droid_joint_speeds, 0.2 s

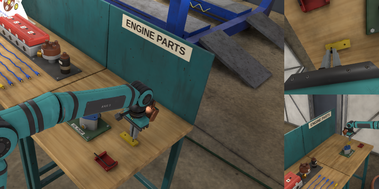R joints -20 6 99 0 75 0, 668 219 52, 0 -1 -100, -34 94 0, 8. Camera 267 -564 930, 37 71 -60, 91 -39 11

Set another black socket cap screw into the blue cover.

[0.01, -0.01, -0.05, 0.00, 0.06, -0.01, 1.00]
